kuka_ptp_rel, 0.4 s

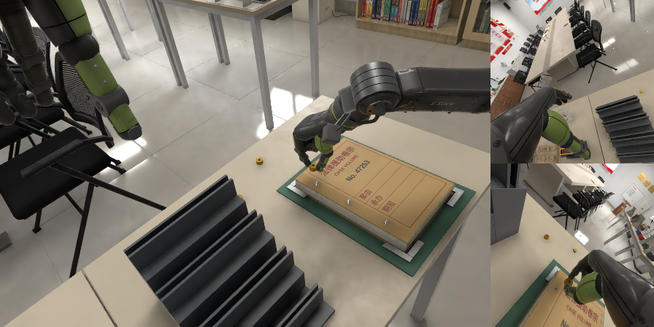R joints 43 65 -38 113 -130 77 -136, 495 -341 81, 1 -1 -100, 99 -12 1, 4, tips 15 34 124, 16 61 125, 7 45 63, -10 43 56, -22 42 51. L joints 113 7 -53 68 61 -115 50, 515 29 450, 0 0 -100, -100 0 0, 96, tips 15 12 123, 21 -106 124, 4 -106 125, -13 -107 122, -28 -104 102. Torso joints 331. Camera 270 132 567, 49 -57 -66, -83 -53 -16

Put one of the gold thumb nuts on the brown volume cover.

R: PTP_REL {A1 -1.64, A2 0.31, A3 -0.72, A4 1.92, A5 -0.95, A6 -0.79, A7 1.06}
R: GRIP(0.0)
